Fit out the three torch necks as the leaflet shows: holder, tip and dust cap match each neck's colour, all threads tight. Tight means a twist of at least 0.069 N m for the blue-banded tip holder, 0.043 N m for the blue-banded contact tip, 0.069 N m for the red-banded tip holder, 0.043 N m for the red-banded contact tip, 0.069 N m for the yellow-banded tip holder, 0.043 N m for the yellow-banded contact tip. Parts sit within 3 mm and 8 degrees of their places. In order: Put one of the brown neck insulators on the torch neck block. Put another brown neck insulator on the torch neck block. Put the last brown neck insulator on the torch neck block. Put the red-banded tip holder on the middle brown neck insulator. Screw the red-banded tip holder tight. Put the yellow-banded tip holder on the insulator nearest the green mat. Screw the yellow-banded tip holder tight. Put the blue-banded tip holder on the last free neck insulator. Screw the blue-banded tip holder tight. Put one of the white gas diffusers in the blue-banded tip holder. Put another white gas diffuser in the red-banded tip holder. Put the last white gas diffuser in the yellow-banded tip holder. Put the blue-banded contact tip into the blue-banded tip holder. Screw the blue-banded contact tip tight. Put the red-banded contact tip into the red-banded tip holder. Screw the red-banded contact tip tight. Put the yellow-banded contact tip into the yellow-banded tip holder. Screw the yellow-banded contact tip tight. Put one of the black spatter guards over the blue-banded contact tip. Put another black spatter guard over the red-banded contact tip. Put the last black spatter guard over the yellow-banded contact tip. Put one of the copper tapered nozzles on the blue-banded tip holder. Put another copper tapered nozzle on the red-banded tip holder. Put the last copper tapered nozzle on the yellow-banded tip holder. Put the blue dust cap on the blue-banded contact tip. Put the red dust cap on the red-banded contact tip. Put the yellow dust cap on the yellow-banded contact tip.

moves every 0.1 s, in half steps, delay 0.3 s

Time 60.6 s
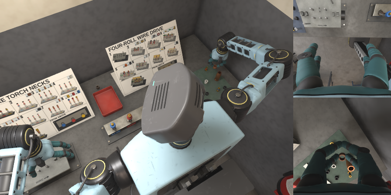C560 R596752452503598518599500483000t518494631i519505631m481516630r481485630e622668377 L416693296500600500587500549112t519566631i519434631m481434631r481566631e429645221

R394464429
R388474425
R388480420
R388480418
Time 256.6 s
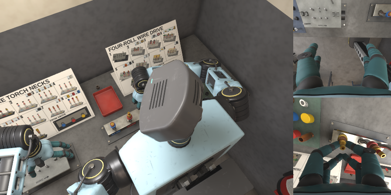C560 R492740377500600500427500432009t518489630i519514630m481506630r481497631e566697393 L415693296501600500587499549112t519566631i519434631m481434631r481566631e429643221

Rt500518491i498471482
Ri498471483
Rt500517492i498472484m500473482r500528481
Rt500509496i499486494m500486493r500514492
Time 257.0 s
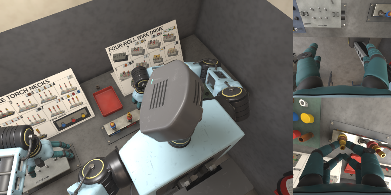C560 R492740377500600501427500432009t519488630i519514630m481507631r481496631e566697393 L415693296501600500587499549112t519566631i519434631m481434631r481566631e429643221

Rt501500500i500501500m500501500r500499500
Rt500498500i500502500m500502500r500498500
Rt500496500i500504500m500504500r500496500
R502500499t500490500i500509500m500512500r500485500
Rt500489500i500511500m500512500r500485500
Rt500494500i500506500
Rt500499500i500499500
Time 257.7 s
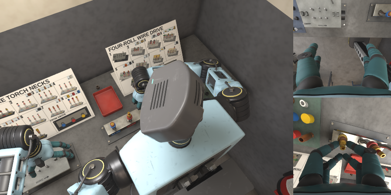C560 R492740377500600500427500432016t519485630i519518631m481510631r481493631e566697393 L415693296501600500587499549112t519566631i519434631m481434631r481566631e429643221

Rt500502500
Rm500501500
hold
hold
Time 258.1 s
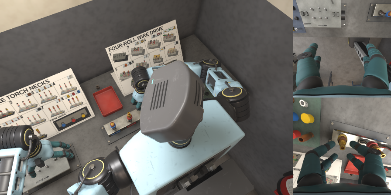C560 R492740377500600500427500432030t519477631i519524631m481521631r481479631e566697392 L415693296501600500587499549112t519566631i519434631m481434631r481566631e429643221

R503498497499480498500
R503498492499460498500
R499498487499430498500
R495498485500408500500
R495498483498394501500
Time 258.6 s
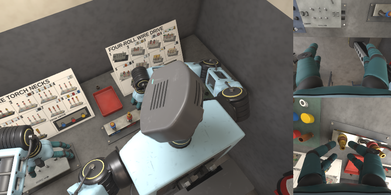C560 R492740377501600500430501428027t519478631i519522631m481521631r481479631e565697393 L415693296501600500587499549112t519566631i519434631m481434631r481566631e429643221

R496498482498388501500
R498500481500386500500
R502500479500386500500
R505498481500386500500
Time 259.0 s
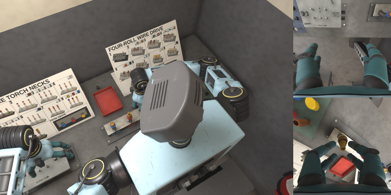C560 R491740374501600500480500402027t519478631i519522631m481521631r481479631e564694394 L415693296501600500587499549112t519566631i519434631m481434631r481566631e429643221

R509498481500386500500
R512498482498386501500
R515500485498386501500
R516500486500386500500
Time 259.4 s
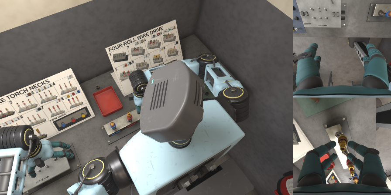C560 R491740372501600501535500406027t519478631i519522631m481521631r481479631e563691395 L415693296501600500587499549112t519566631i519434631m481434631r481566631e429643221

R519500487500386500500
R520500491500384500500
R521500493500384500500
R520500496500386500500
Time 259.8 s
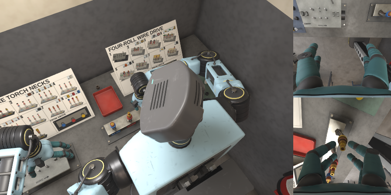C560 R492740369500600501584500446027t519478631i519522631m481521631r481479631e564688397 L415693296501600500587499549112t519566631i519434631m481434631r481566631e429643221

R522498499500386500500
R522498501498386501500
R521498504498386501500
R520500506500386500500
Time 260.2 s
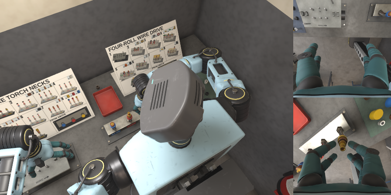C560 R495740368500600501600500507027t519478631i519522631m481521631r481479631e566685398 L415693296501600500587499549112t519566631i519434631m481434631r481566631e429643221

R518500512500386500500
R515498515500384500500
R514498516500384500500
R510496517500384500500
